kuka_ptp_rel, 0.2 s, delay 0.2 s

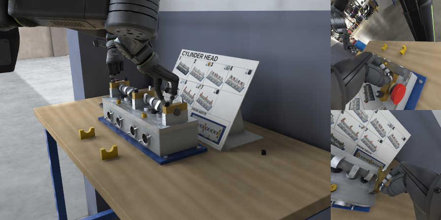R joints 88 53 -109 123 39 -76 99, 493 -197 174, 1 1 -100, 96 -28 0, 2, tips 12 29 104, 14 49 106, 6 37 53, -8 34 48, -18 34 43. L joints 86 48 -104 82 129 -73 -95, 493 204 172, 0 0 -100, 46 89 0, 2, tips 13 -29 104, 13 -49 105, 5 -38 53, -8 -35 47, -18 -35 43. Torso joints 834. Base. Camera 2 -1007 442, 49 82 -30, 85 -52 -3

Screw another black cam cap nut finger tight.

R: PTP_REL {A1 0.13, A2 -0.06, A3 -0.13, A4 0.05, A5 0.17, A6 -0.15, A7 0.10}
R: GRIP(0.1)
R: SET_thumb({thumb_x 1.0, thumb_y 0.6, thumb_z 0.4})
R: SET_ring({ring_x -0.9, ring_y 0.9, ring_z -0.9})
L: PTP_REL {A1 0.09, A2 0.02, A3 -0.13, A4 0.06, A5 0.07, A6 0.07, A7 -0.03}
L: GRIP(0.0)
